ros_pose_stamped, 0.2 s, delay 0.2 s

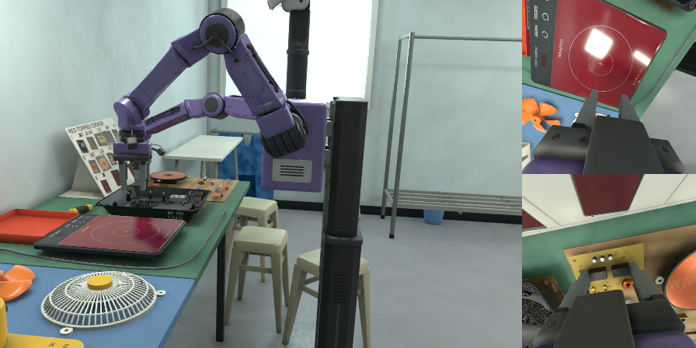R 662 -380 38, 0 0 -100, -1 -100 0, 73. L 475 211 179, 0 0 -100, -99 -16 0, 40. Base. Camera 10 1438 510, 9 -97 -22, -99 -10 4
right_pose: {position: {x: 0.6622, y: -0.3800, z: 0.0379}, orientation: {x: 1.000, y: -0.003, z: 0.002, w: 0.002}}
right_gripper: {position: 0.0731}
left_pose: {position: {x: 0.4747, y: 0.2112, z: 0.1791}, orientation: {x: -0.763, y: 0.647, z: 0.001, w: 0.000}}
left_gripper: {position: 0.0400}
base: {forward: 0.0000, left: 0.0000, turn_left: 0.000}

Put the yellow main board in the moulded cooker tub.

right_pose: {position: {x: 0.6560, y: -0.3713, z: 0.0747}, orientation: {x: 1.000, y: -0.003, z: 0.002, w: 0.002}}
right_gripper: {position: 0.0631}
